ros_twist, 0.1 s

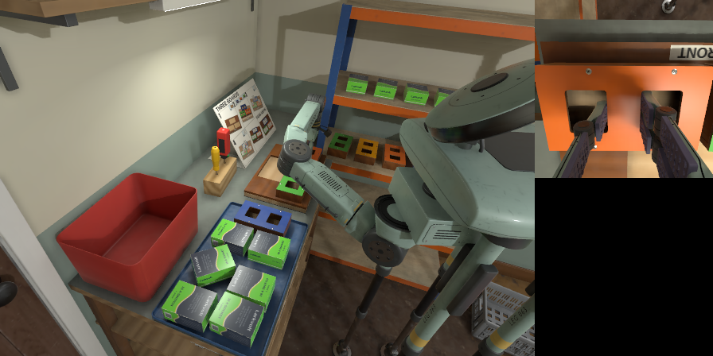R 372 -586 76, 0 1 -100, 33 94 0, 35. Base. Camera 588 548 788, -3 -80 -60, -100 -1 6

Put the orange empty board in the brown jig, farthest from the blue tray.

twist: {linear: {x: -0.006, y: 0.000, z: -0.011}, angular: {x: 0.02, y: -0.01, z: -0.01}}
gripper: {position: 0.052}
cmd_vel: {linear: {x: 0.000, y: 0.000}, angular: {z: 0.00}}
